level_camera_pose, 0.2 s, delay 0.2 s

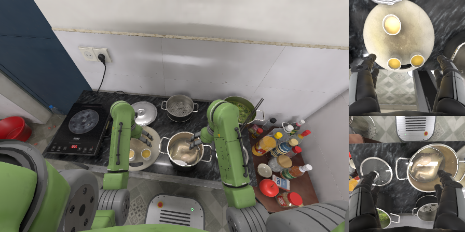R 149 620 250, 0 100 -1, -99 0 12, 126, tips 18 -74 147, 18 74 147, -18 74 147, -18 -74 147. L -196 695 310, 0 100 -1, 99 0 -12, 126, tips 18 74 147, 18 -74 147, -18 -74 147, -18 74 147. Base. Camera 1594, 0 83 55, 100 0 0
R537655313500600499401500512126t500500500i500500500m500500500r500500500 L451674327500600499599500488126t500500500i500500500m500500500r500500500 B500500500

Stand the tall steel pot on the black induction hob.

R537654311500600500401500512126 L451673326500600500599500488126 B499500500
